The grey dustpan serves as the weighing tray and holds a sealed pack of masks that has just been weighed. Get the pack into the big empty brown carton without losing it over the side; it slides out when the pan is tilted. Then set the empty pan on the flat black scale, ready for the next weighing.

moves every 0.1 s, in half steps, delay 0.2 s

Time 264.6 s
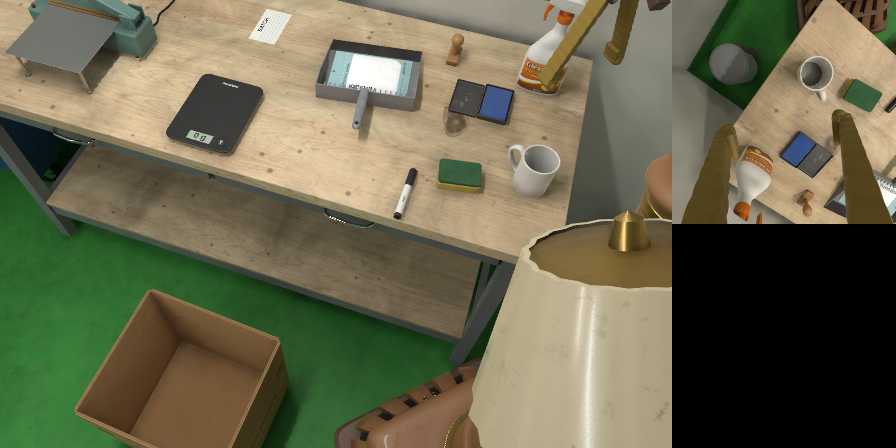C560 R616713462500600500410500457140

hold
R482504503500504500500
R452510510500508500500
R426514519500514500500
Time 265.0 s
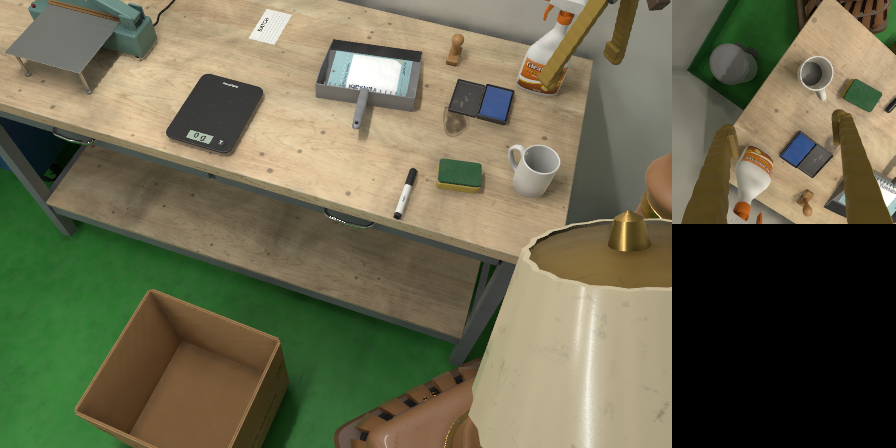C560 R616713462500600500410500457140

R406518525500516500500
R398520526501518502500
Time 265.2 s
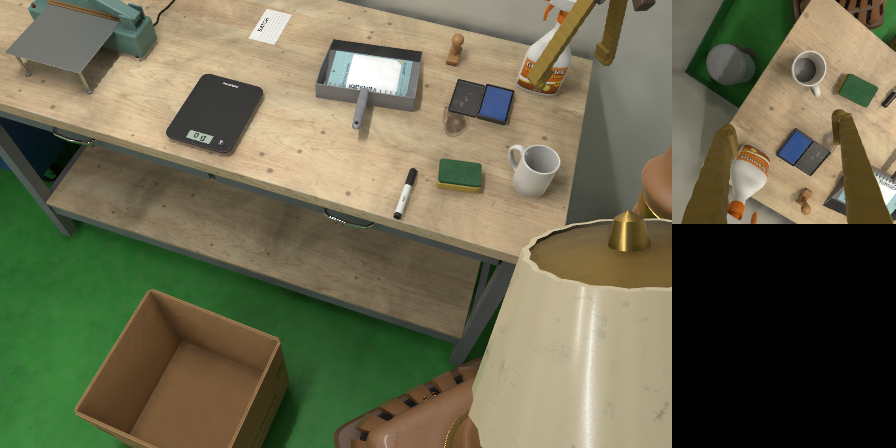C560 R607715464501600500408501462140

R396520525501518502500
R398520524501518502500
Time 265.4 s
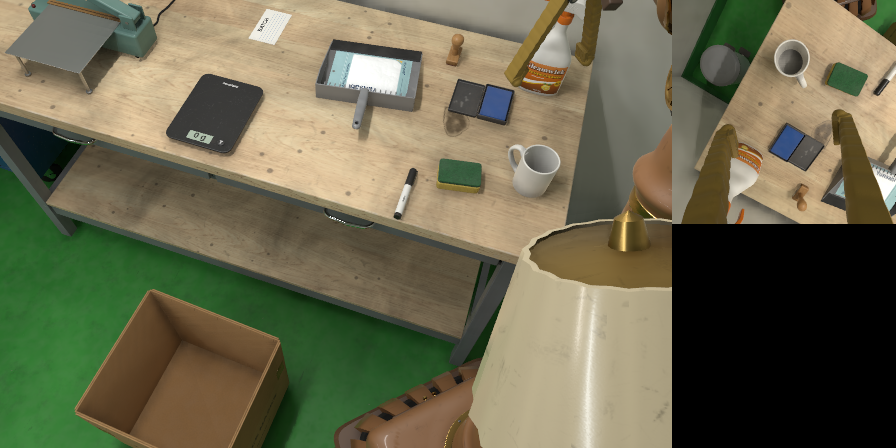C560 R599716466501600500406501466140

R398520524501518504460
R396522526501518504460
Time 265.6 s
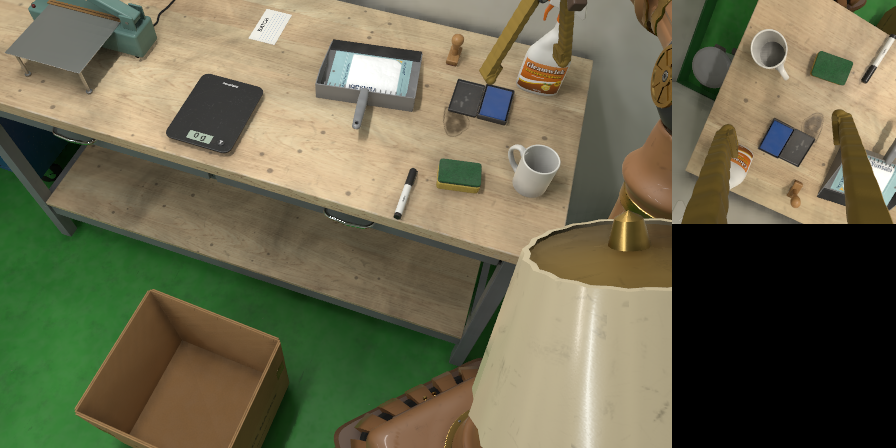C560 R588718469502600500404502473140

R396524526500518504460
R398524526500518504500
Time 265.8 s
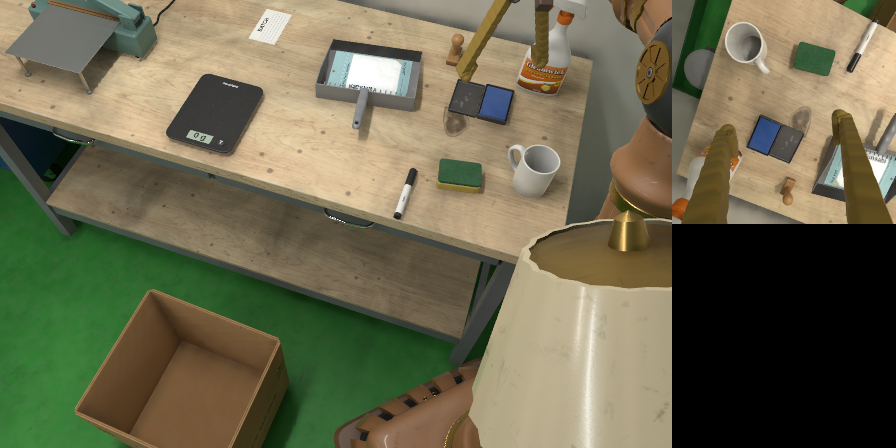C560 R574721472502600500402502481140

R400524525501518504460
R398528526501518504460
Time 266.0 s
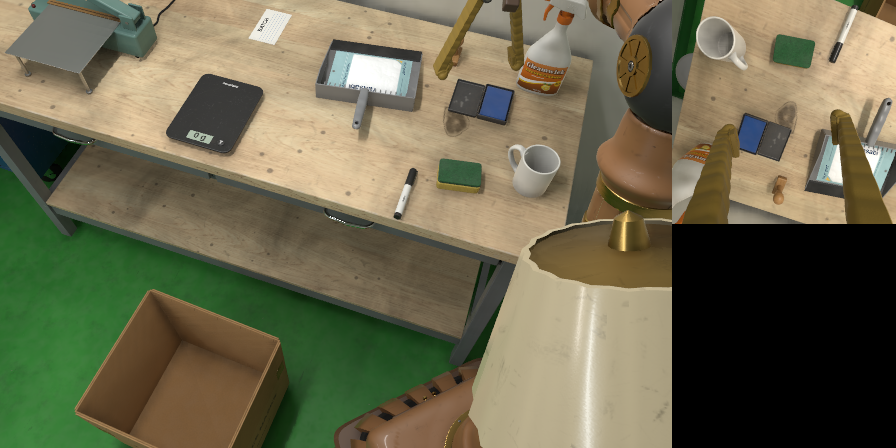C560 R566723474502600499401502486133

R398528526501518504460
R400530525501518504460
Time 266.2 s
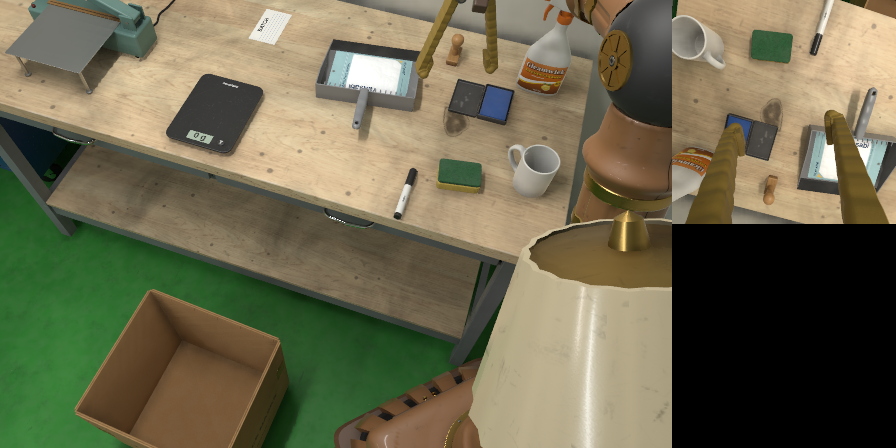C560 R552727478502600500400502495111

R400534525501518504460
R402536524501516504460
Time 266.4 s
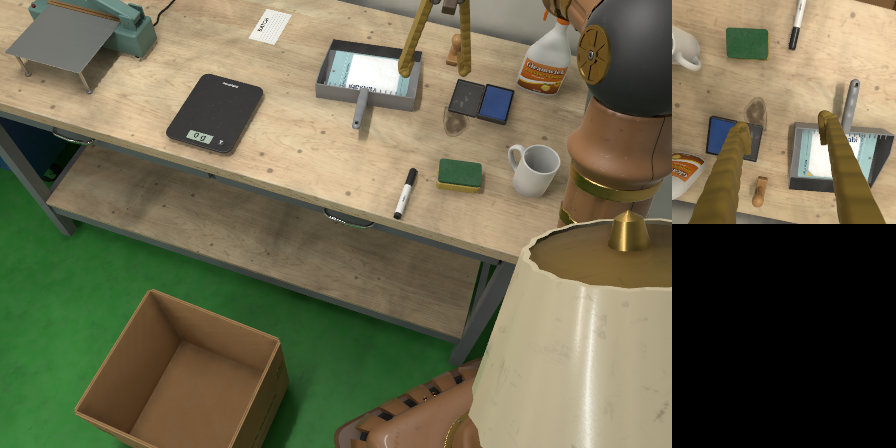C560 R544729480502600500400502500098

R404540523500516504467
R408546522500516504500
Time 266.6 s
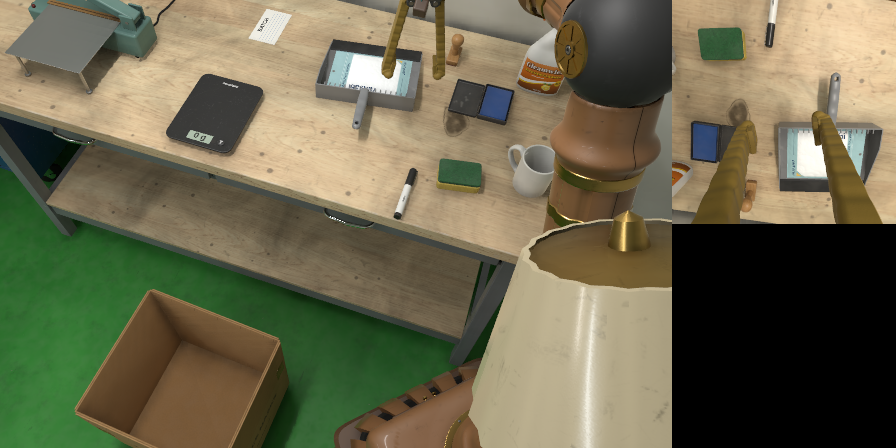C560 R534733482502600500400502506080

R412556522501514504500
R428558518501510504500
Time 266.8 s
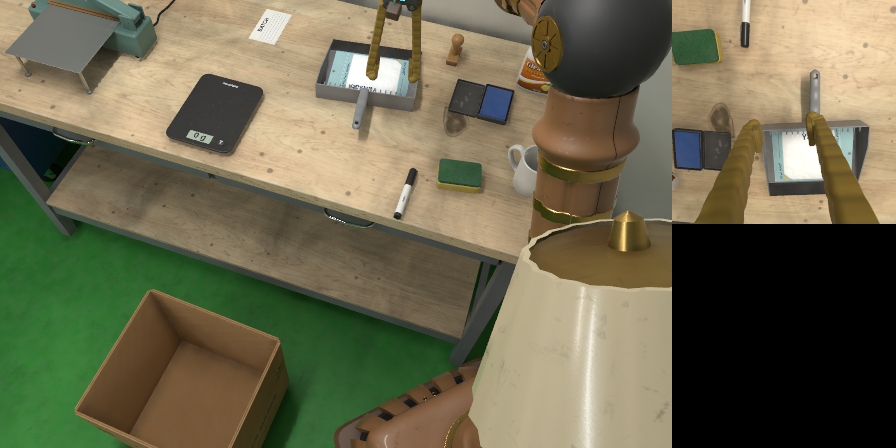C560 R521739485501600499401501514057

R449554514501506502500
R473538509501504502500
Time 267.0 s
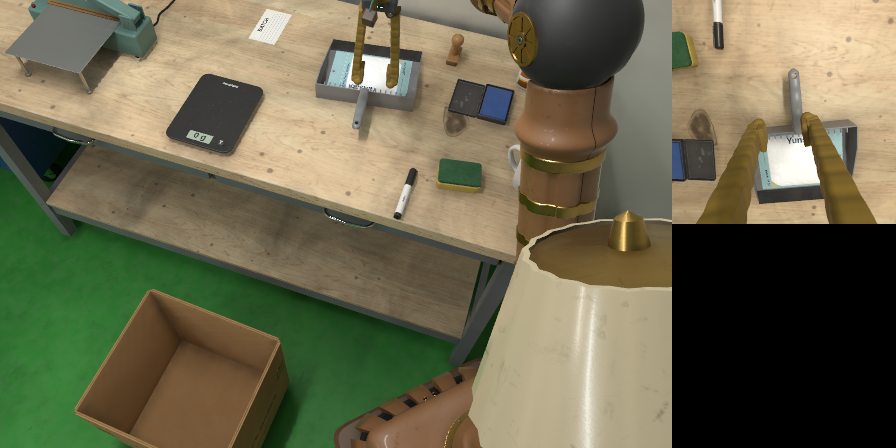C560 R513745487501600499402501518051

R491516504
hold
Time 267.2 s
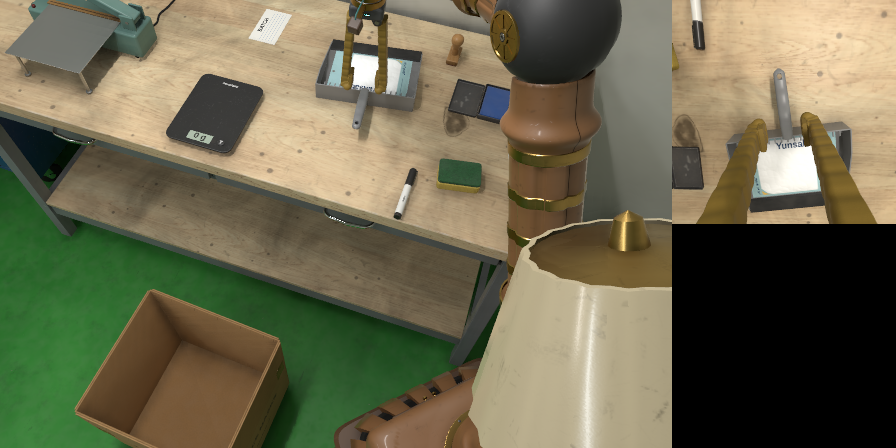C560 R510750488501600499402501519051

hold
hold
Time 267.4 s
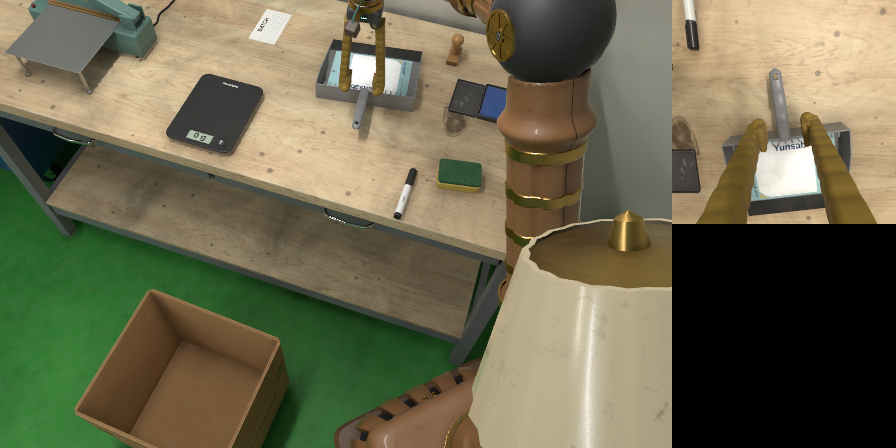C560 R509750489501600500402501519051

hold
R502524499
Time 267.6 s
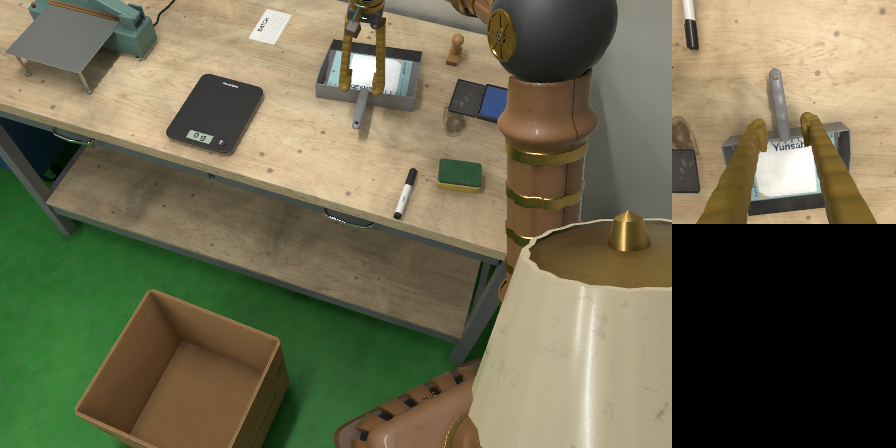C560 R509750489500600500402500519051

R504548500501500502500
R505566502
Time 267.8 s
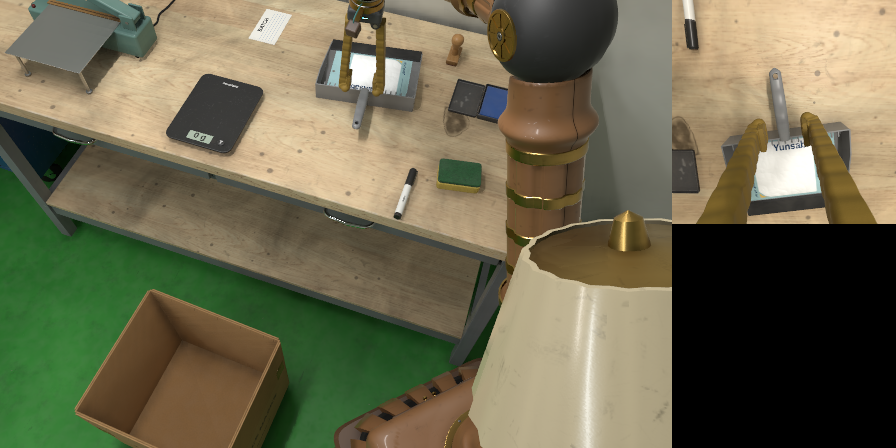C560 R509751489500600500402500519051

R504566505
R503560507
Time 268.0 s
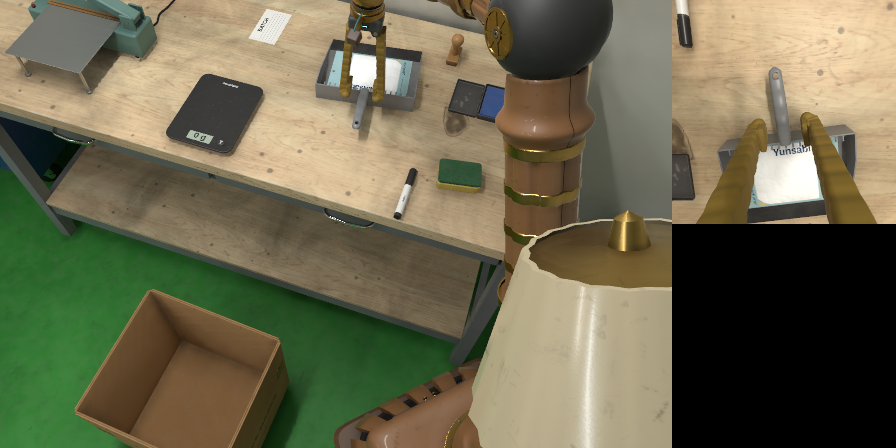C560 R510759489499600500402500519051

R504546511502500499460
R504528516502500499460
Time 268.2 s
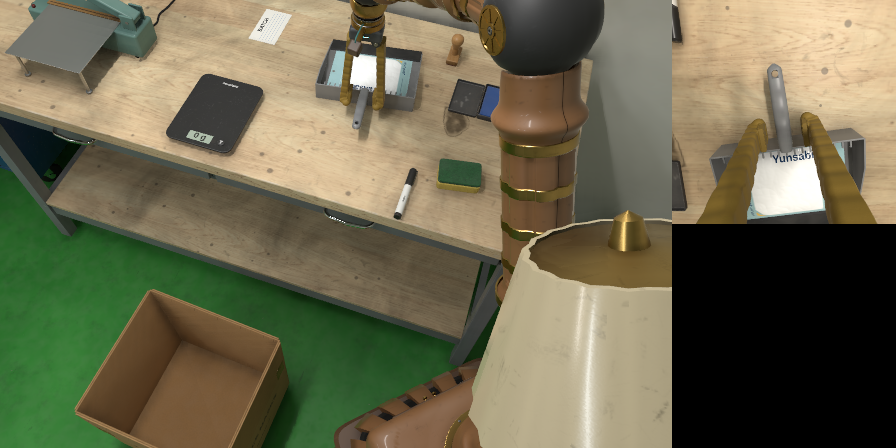C560 R510764489499600500402500519051

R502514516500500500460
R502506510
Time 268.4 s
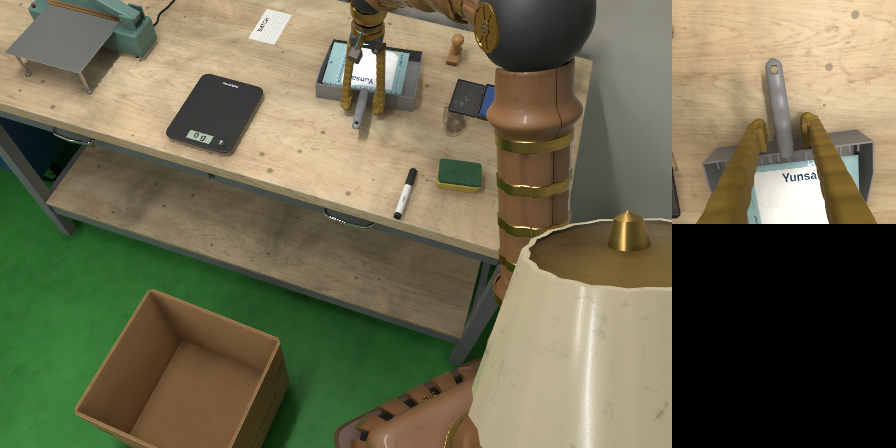C560 R511769491500600500402500519051

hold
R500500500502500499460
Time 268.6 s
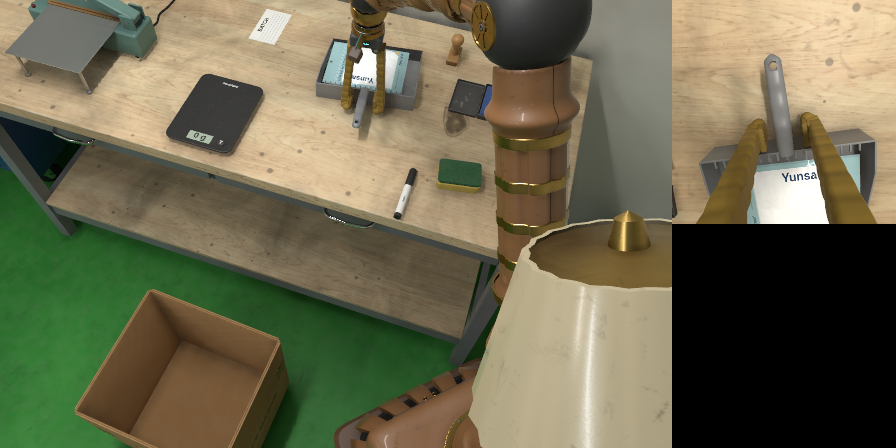C560 R511770492500600500402500519047

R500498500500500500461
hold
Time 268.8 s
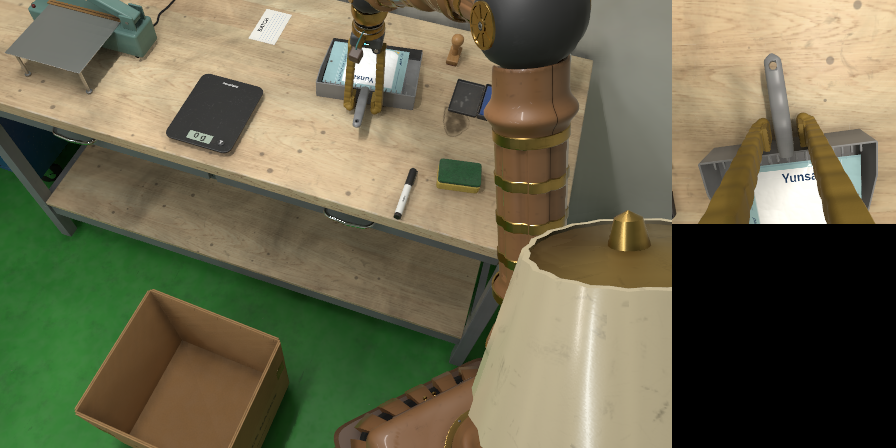C560 R511770493500600500402500519035

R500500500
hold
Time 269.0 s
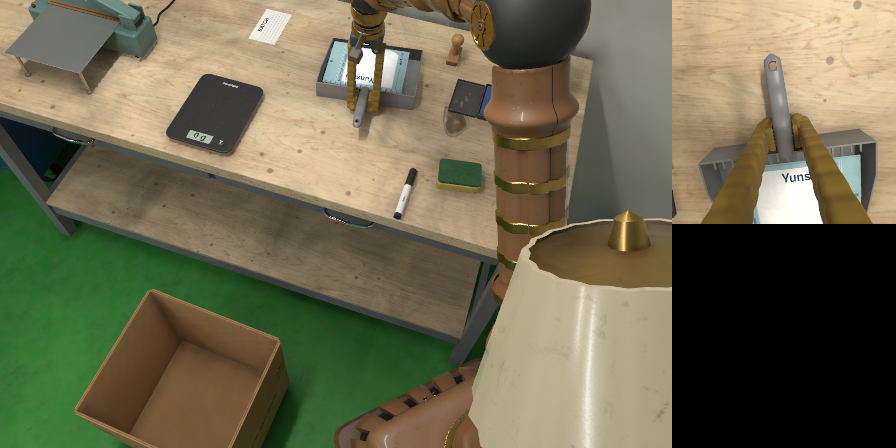C560 R511770493500600500402500519018

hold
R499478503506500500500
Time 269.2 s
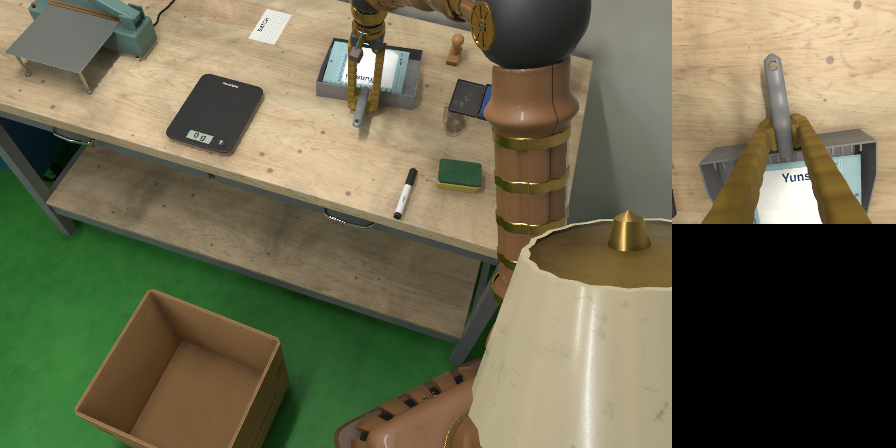C560 R511770493500600500402500519017

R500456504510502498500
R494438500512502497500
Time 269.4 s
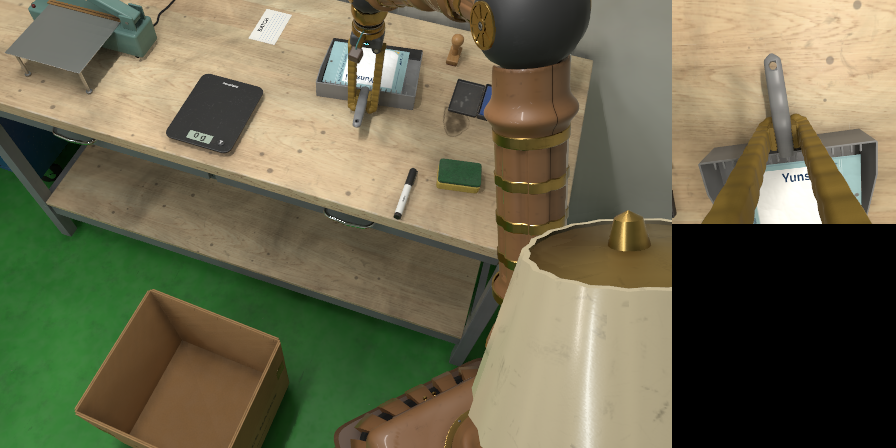C560 R511769493500600501402500519017

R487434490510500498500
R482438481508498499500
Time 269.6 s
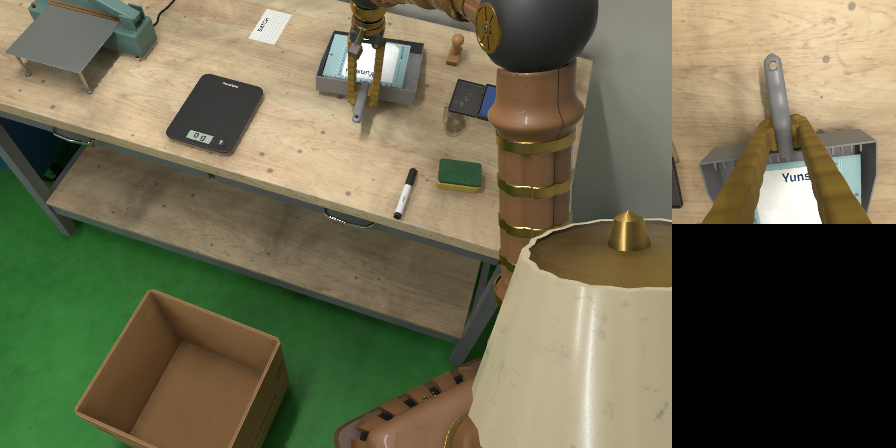C560 R510763493501600504402500520017

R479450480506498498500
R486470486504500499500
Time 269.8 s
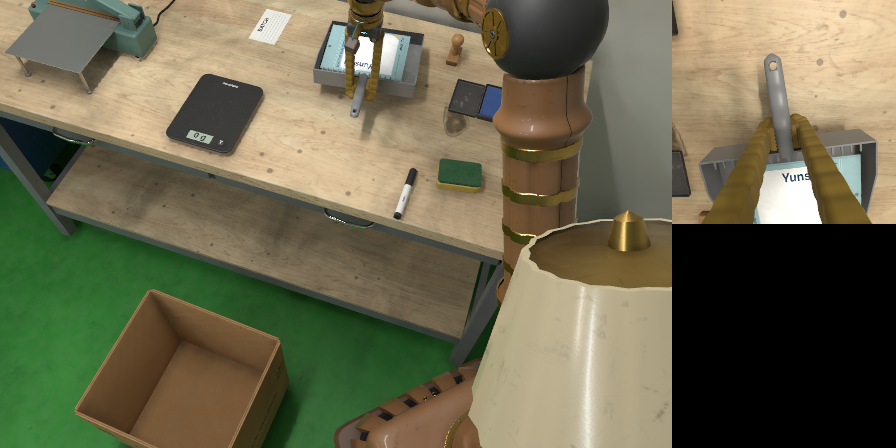C560 R509756491501600507402499520017

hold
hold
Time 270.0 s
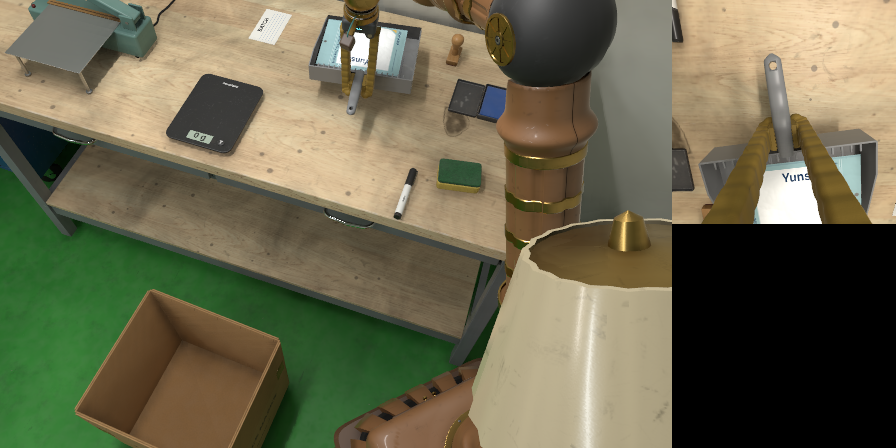C560 R507753490502600508402500519017

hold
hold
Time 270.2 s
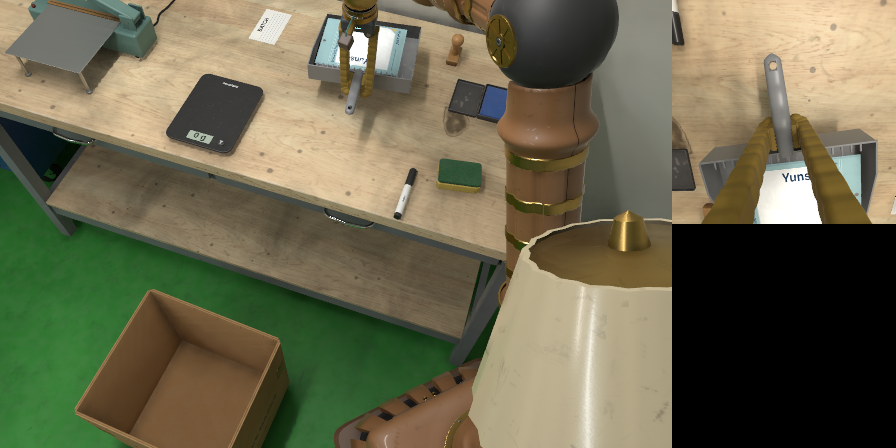C560 R507753489501600508402500520017

R485494474504494499500
R468490446504486499500
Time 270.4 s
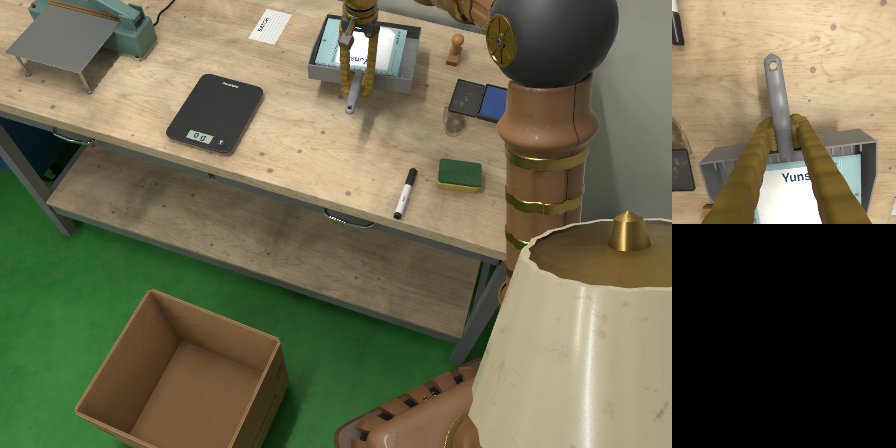C560 R507753489501600508402500520017

R454486424504480499500
R445488410500476500500
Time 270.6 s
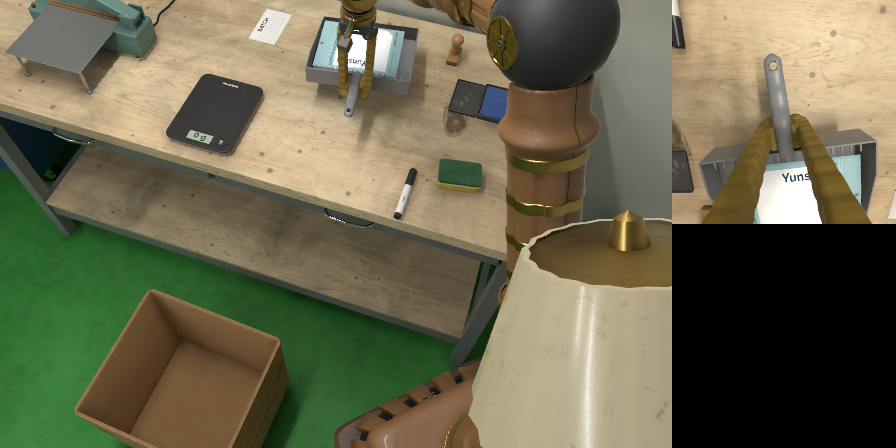C560 R504752484502600509401500515017

R440486403501474502500
R439488402501476502500
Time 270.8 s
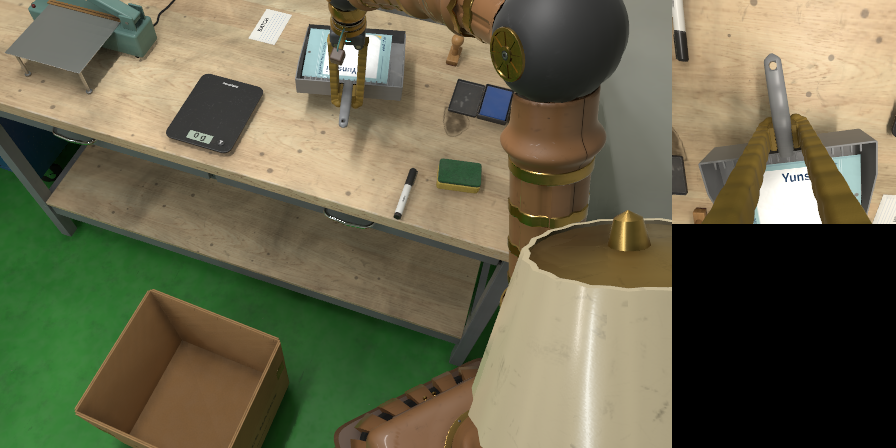C560 R499751477502600509400501509017

R439486402501476502500
R439486402498474501500
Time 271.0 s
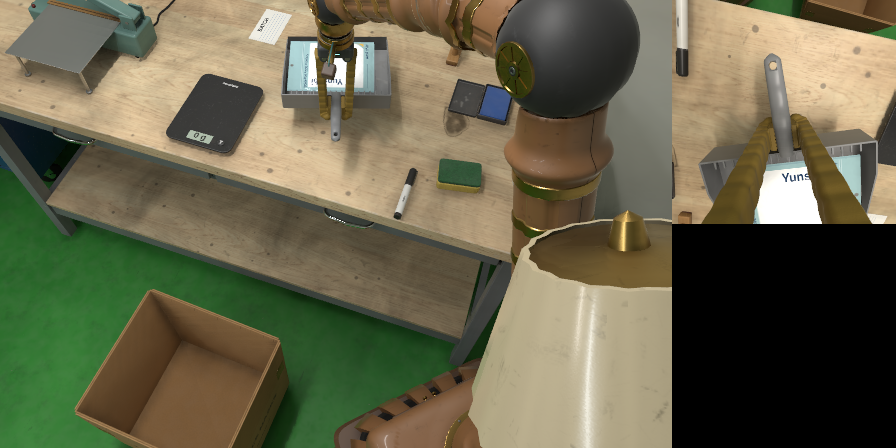C560 R493750467501600510400501499017

R439488402498474501500
R439488402499476503500
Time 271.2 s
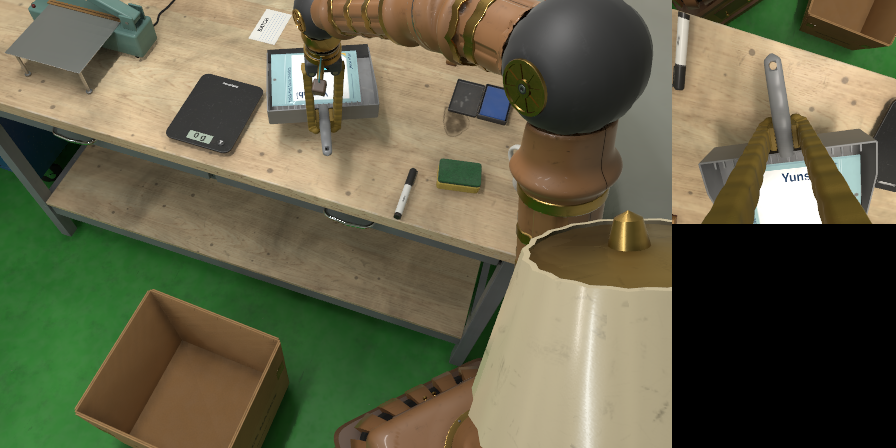C560 R485749454500600510401501487017

R437490402499476503500
R439492402499476503500
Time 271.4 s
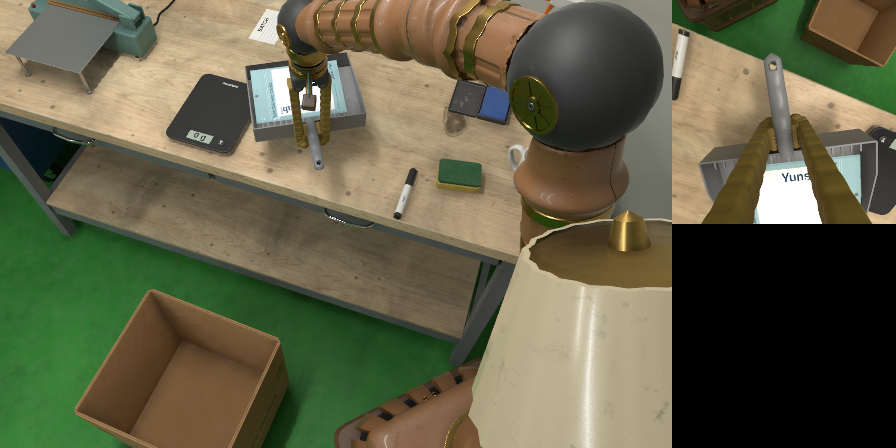C560 R480748446500600510402502480017

R439498402499474503500
R439500402499474503500
